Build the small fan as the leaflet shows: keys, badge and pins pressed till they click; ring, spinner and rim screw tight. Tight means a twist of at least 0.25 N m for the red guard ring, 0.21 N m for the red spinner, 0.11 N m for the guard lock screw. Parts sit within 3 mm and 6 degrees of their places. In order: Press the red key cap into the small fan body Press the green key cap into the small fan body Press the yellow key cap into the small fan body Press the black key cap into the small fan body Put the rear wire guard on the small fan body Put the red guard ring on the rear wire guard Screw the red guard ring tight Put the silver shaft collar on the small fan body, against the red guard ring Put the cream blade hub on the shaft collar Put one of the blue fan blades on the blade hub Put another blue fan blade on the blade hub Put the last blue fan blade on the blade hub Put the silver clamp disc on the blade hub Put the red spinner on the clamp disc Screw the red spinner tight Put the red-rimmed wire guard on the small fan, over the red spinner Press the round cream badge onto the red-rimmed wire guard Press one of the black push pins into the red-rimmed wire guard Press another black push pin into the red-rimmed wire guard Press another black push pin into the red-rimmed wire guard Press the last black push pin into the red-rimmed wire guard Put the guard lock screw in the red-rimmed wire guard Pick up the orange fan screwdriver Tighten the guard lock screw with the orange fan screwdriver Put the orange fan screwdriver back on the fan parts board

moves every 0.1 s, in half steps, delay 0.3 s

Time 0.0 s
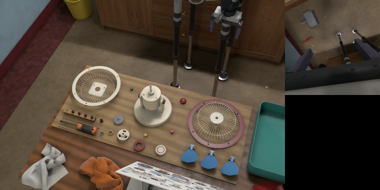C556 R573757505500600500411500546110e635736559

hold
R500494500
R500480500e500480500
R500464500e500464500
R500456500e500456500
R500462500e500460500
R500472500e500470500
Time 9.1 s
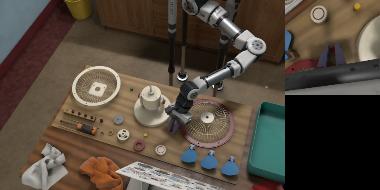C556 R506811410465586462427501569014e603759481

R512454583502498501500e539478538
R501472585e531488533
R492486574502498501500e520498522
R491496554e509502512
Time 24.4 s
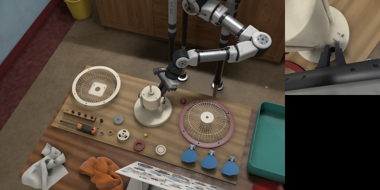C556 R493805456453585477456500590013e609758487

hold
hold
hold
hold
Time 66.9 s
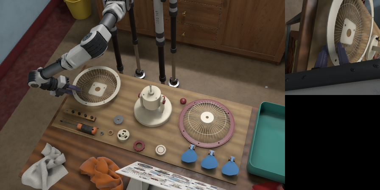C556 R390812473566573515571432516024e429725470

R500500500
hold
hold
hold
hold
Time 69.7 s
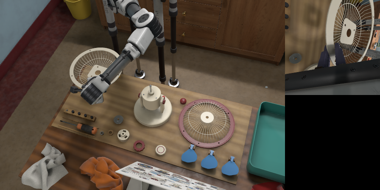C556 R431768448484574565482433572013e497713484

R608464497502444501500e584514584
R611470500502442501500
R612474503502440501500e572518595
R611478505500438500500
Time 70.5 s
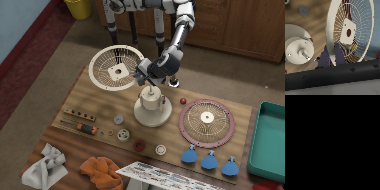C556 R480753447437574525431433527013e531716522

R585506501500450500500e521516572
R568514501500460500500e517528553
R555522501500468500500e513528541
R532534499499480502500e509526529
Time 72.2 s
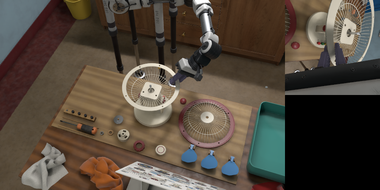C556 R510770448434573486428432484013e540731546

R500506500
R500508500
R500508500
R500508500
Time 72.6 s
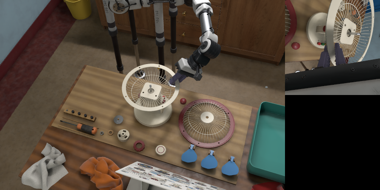C556 R509770448434574485428433485013e540731546

R500510500
R500496500
hold
hold
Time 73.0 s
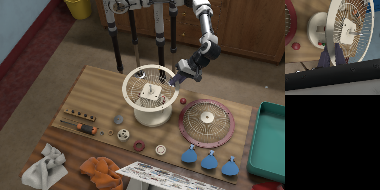C556 R509772448434574485428433485013e540732546

hold
hold
hold
hold
R501500498499498502500
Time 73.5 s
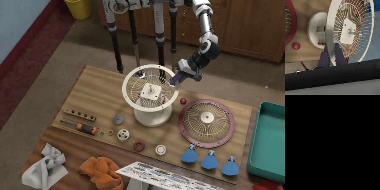C556 R509771448434574485428433485013e540732546

hold
R499502497
R499502497
hold
R498502499
R497502501
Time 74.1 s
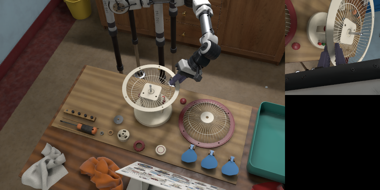C556 R509772448434574485428432485013e540732546

R499502502500500500500
R500500500500502500500
R500500500
R503500499499502502500
R503502499
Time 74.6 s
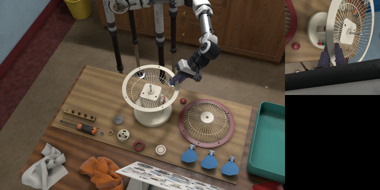C556 R509772448434574485428433485013e540733546

R500502500499498502500
R498502499
hold
hold
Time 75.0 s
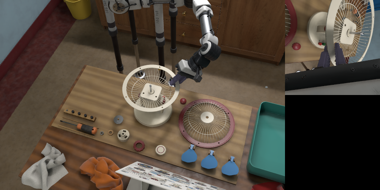C556 R509772448434574486428432486013e540733546

R500502500
R500504500
R500508500
R500510500
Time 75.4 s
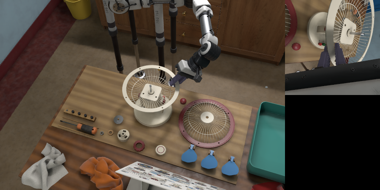C556 R509773448434574485428432485013e540733546

R500508500
R500498500
hold
hold
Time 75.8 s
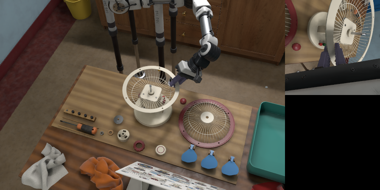C556 R509774448433573485428432485013e540735547

hold
R500500500
hold
hold
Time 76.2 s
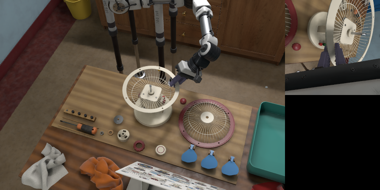C556 R509774448434573485428432485013e540734546

R501500498500498500500
R501502498500496500500
R500502496
R500502496500496500500
R499502497
R498502499
R498502499498500499500
R498502499498502499500
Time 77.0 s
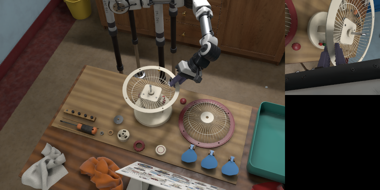C556 R509774448434573485428432484013e540734547

R499500502500502500500
R501500503500504500500
R502500501
R503502499
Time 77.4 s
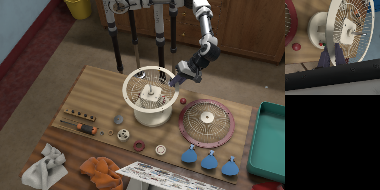C556 R509774448434574485428432485013e540735547

R501502498502500501500
R500502500500498500500
R498502499500496500500
hold
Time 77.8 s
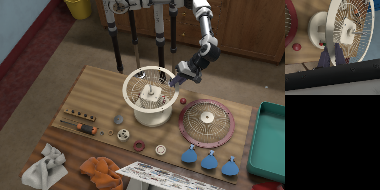C556 R509775448434574486428432486013e540735546

hold
R500500500500500500514
R500500500500500500511
hold
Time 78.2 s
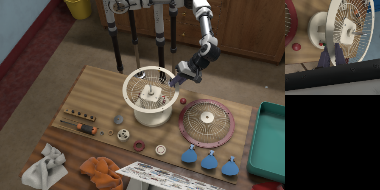C556 R509775448434573485428432485013e540735547

hold
R502498501
R510490502501500498500
R520478503
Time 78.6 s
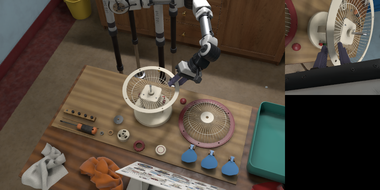C556 R509775448434573485428432485024e540735547

R530464505
R529452502
R511440487e495470485
R482434468501504498540e490460464
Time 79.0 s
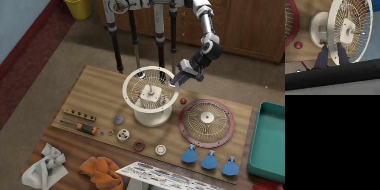C556 R513770448434574485428433485024e540733547

R454444447501516492540e481454425
R434460429503528486540e468458397
R423480420503538480540e453464372
R418496415501544475532e438472366
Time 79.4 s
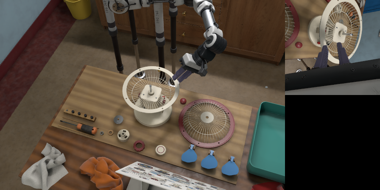C556 R511757442435576488425434488024e538725538

R419504413497548473500e424476365
R419506413495548473500e410478369
R422506412493548472500e396482377
R424512412491550473500e386490386
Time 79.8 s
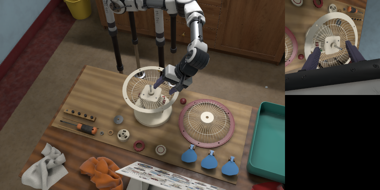C556 R494755425448585507416448513069e525719510

R433538420487554472500e394504406
R447568429483556472500e415518430
R464598446482554474500e451530461
R480618463479552477500e486536480
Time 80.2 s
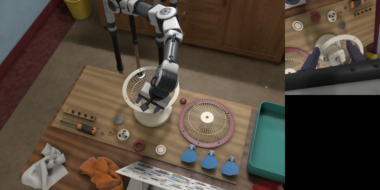C556 R478759407471594517419466548069e502717486

R489626472477550481500e508542495
R492624476478548484500e513544500
R491610479481540487500e512542502
R491592484484530492500e510534502
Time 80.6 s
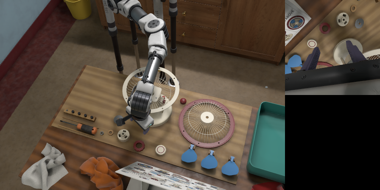C556 R471781398492599510440487579069e496725480

R496566492489516496500
R501542498496506499500
R501518498498502499500
hold
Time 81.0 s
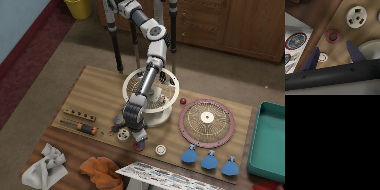C556 R470801394501600500459500591069e497732480

R500500500500500500500
hold
hold
R499510502
R497522501
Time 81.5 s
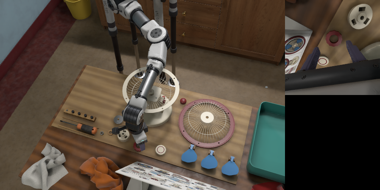C556 R470803394501600499460501592069e497733480

R497536503
R494542504
R496538505502500501500
R497530503
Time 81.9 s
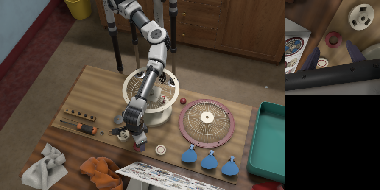C556 R469807394501600500460501592069e497736480

R500524500
R500520500
hold
R500502500
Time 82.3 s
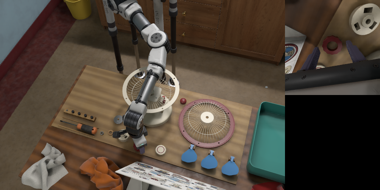C556 R469814395500600500460500592069e497740479

R500500500500500500460
R500500500500500500460
R500500500500500500460
hold
R500500500500500500460
R500500500500500500490
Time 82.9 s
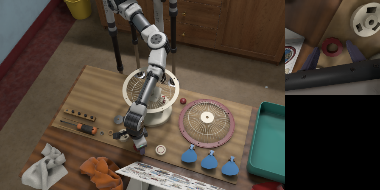C556 R468816395500600500460500592062e497741479

R500500500500500500490
R500500500500500500490
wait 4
R500486500e502488501
R501470498e501478503
R500446496e499468502
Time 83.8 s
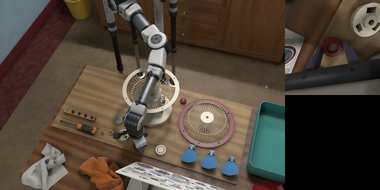C556 R468816395500600500460500592053e497741479

R496428492e496466500
R494410487e488456498
R494404487500498500500e484452496
R498400495500488500500
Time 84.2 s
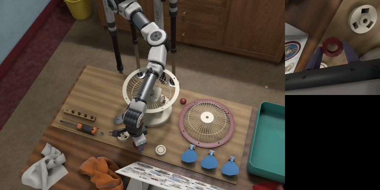C556 R468805394500600500460500592053e496735479

R500400504500474500500
R508394518500452500500e510442519
R510390529500434500500e516434527
R512388536500426500500e518432532
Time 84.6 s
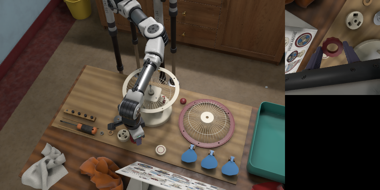C556 R468784393500600500451500587053e495725479

R515394542502424501500e517434536
R519412552502422501500
R521438563502422501500e545468551
R528472581502422501500e566490563
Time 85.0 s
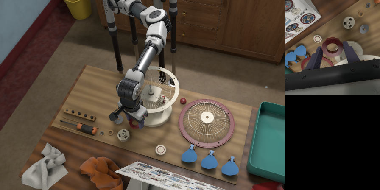C556 R470761400500600500414501552053e499710486

R534500593502422501500e577502573
R539518604502422501500e582510585
R539528608502422501500e580520589
R536530600502430501500
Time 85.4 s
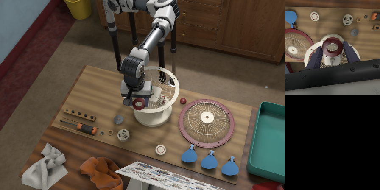C556 R476753417501600500400501496053e511706499

R530528588500440500500
R520534563500456500500
R511542538502474501500
R507552515501488503500e512516513
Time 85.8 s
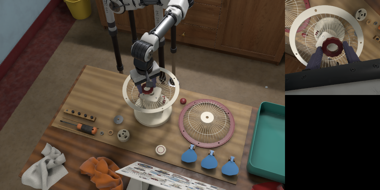C556 R484759437501600500415501447053e525707517

R503554503
R500546500500500500500
R498534499
R500518500
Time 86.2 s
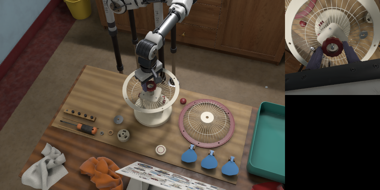C556 R486769443500600500422500437053e529710522

R500506500
hold
hold
hold
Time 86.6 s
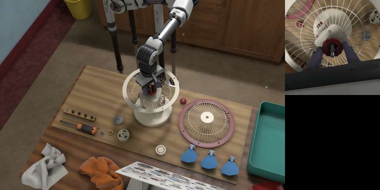C556 R485773443500600500422500437053e529713521

R501504498
R501506498
R499506497
R500504500
R502504501
R503504499
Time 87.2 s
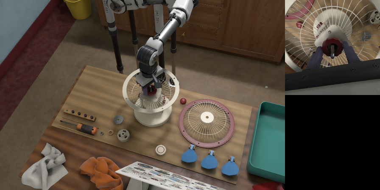C556 R486774442500600500422500437053e529713521

R499506497
hold
hold
R498504499
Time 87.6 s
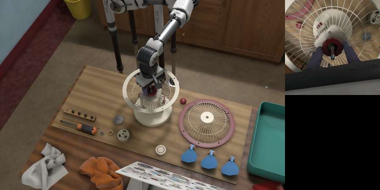C556 R486775442500600501422500437053e530714521

R497504501
hold
R499502502
R502502501
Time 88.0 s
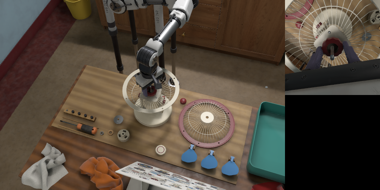C556 R485775442500600501422501437053e530714521

R503504499
hold
R501504498
hold
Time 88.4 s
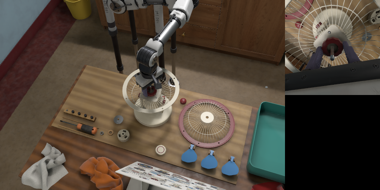C556 R485776442500600500422500437053e530714521

hold
R501502498500526500507
R501502498500554500500
R501502498500582500500e503518497
R501502498498602499500
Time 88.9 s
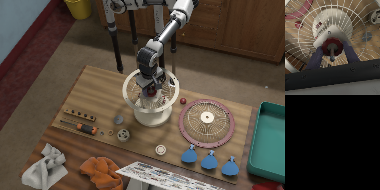C556 R485776442500600501421500439053e530715521

R501502498498612499500e503520497
R501502498500614500500
R499502497500614500500e502520494
R499502497500614500500
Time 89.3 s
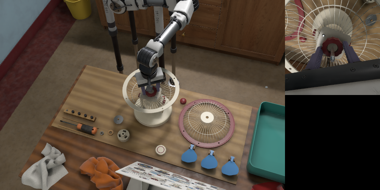C556 R485776442500600500400500497053e531720521

R499502497500614500500e503522497
R499502497500614500500
R499502497499614502500e503518499
R498502499499614502500
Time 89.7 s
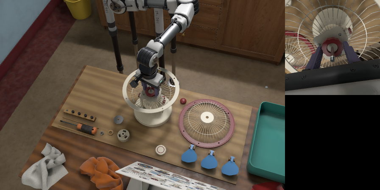C556 R485776442500600500431500572053e532724520

R498502499499614502500e503520499
R498502499500614500500
R498502499500614500500e501512498
R498502499500614500500
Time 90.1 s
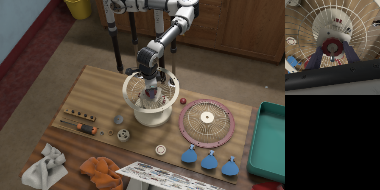C556 R485777442500600500517500599053e532728519

R498502499500614500500e501514498
R500502500500614500500
R500502500500614500500e502512501
R500502500500610500500
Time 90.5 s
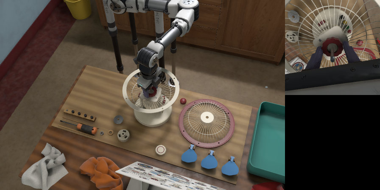C556 R485777442500600500578500562053e532731519

R500502500500592500500e499506497
R500502500500570500500
R500502500500540500500
hold
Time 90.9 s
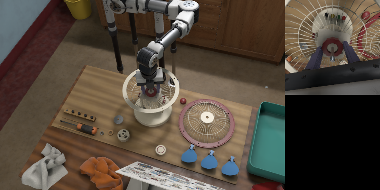C556 R485777442500600500599500486053e532734518

hold
hold
R500502500500498500514
R500502500500498500510
